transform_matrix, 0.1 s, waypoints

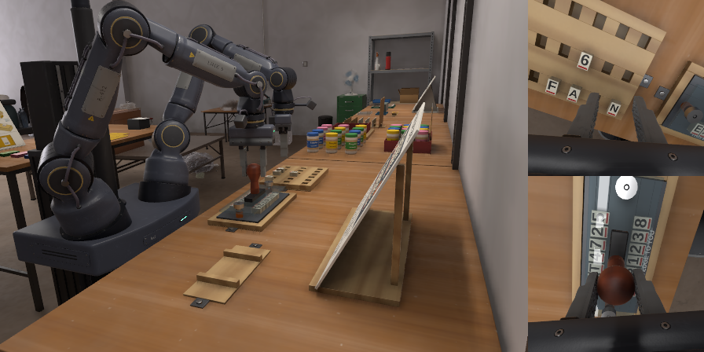R 399 79 107, 0 0 -100, -98 -20 0, 38. L 403 315 112, 0 0 -100, 29 -96 0, 38. Base. Camera 798 -829 361, -37 89 -26, 93 37 -4
right matrix: 0.195 -0.981 -0.002 0.399 -0.981 -0.195 0.005 0.079 -0.005 0.001 -1.000 0.107; gripper: 0.038
left matrix: 0.958 0.288 -0.003 0.403 0.288 -0.958 -0.002 0.315 -0.004 0.001 -1.000 0.112; gripper: 0.038
base: 0.000 0.000 0.000

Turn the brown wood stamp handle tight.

right matrix: -0.288 -0.958 0.000 0.399 -0.958 0.288 0.004 0.079 -0.004 0.001 -1.000 0.107; gripper: 0.027
